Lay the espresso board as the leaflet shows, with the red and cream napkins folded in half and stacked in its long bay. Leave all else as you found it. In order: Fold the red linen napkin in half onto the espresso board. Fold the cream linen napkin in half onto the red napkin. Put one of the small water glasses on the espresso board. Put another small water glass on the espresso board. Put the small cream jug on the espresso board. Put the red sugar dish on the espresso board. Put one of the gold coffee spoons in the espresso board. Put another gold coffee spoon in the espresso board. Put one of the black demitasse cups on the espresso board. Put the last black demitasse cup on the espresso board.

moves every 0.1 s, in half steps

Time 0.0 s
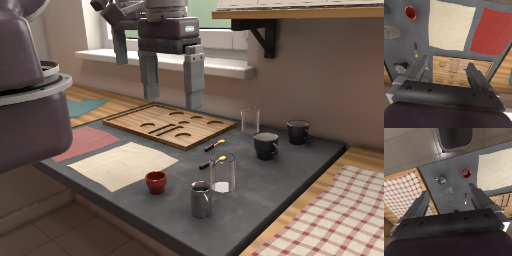C519 R491538383500600500428500570094e472420353 L465532449500600500428500570094e424427419

R499498498 L499498498
R504494502503500497500
R514486507508500493500
R527472513514500488500
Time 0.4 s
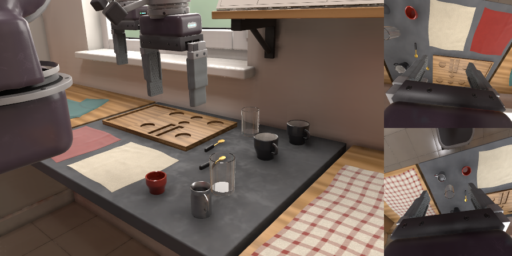C519 R493536385503600504428500570094e472420352 L465532449500600500428500570094e424427419

R540460518520498483500
R547454523523498478500
R546452526524500476500
R546452526524500476500
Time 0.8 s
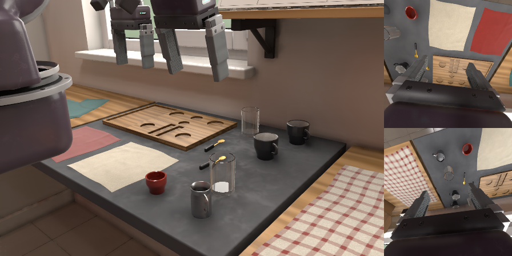C519 R504526390519596521428499569094e468416344 L465532449500600500428500570094e424427419

R549454526523498478500
R549454526524498479500
R549452526526500478500
R548450525524500476500
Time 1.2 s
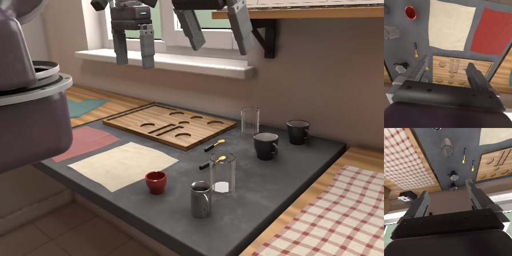C519 R514516396533587537427499568094e466415339 L465532449500600500428500570094e424427419

R544450523523500478500
R545448525524498476500
R547448523526498478500
R548448525526500478500e499506493
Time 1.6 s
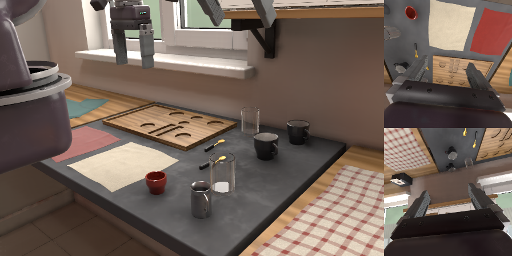C519 R524506402545572552426498567094e463417334 L465532449500600500428500570094e424427419

R551448525524500476500e507500502
R549450523524500476500e515492511 Le501500502
R547450520524500476500e520490514 Le500502500
R544448520524500476500
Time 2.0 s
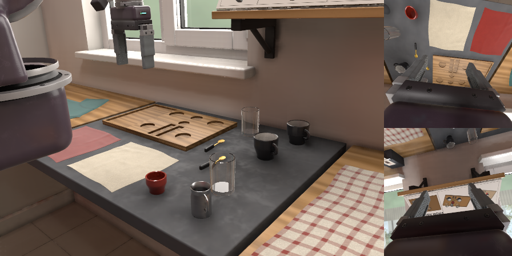C519 R535495407556553563425499567094e466416336 L465532449500600500428500570094e424427419

R543448519524500476500
R538452517523500480500
R533458517520498483500
R526466512515498484500
